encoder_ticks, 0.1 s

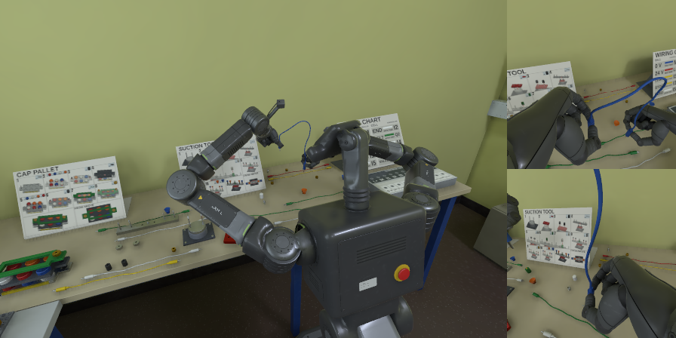R joints 107 50 -66 125 -104 67 -86, 486 -51 1003, 2 67 -74, 100 -1 1, 2, tips 18 34 106, 18 56 108, 7 45 63, -10 42 56, -22 42 51. L joints 128 43 -68 108 93 -78 85, 486 55 1118, 0 -59 -81, -100 0 0, 2, tips 17 -34 106, 19 -56 108, 6 -45 63, -10 -43 56, -22 -42 50. Torso joints 138. Base. Camera -374 396 1496, 86 -22 -46, -28 -96 -6
3269,2620,1301,3465,860,2805,1071,2,18,34,106,18,56,108,7,45,63,-10,42,56,-22,42,51,3503,2534,1276,3274,3104,1162,3011,2,17,-34,106,19,-56,108,6,-45,63,-10,-43,56,-22,-42,50,138,0,0,2048

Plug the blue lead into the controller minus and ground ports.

3318,2606,1316,3451,915,2853,1058,0,18,37,104,20,51,105,7,45,63,-11,43,56,-22,42,51,3470,2556,1281,3338,3080,1205,3070,0,18,-37,105,20,-50,104,6,-45,62,-10,-43,55,-22,-42,50,138,0,0,2048
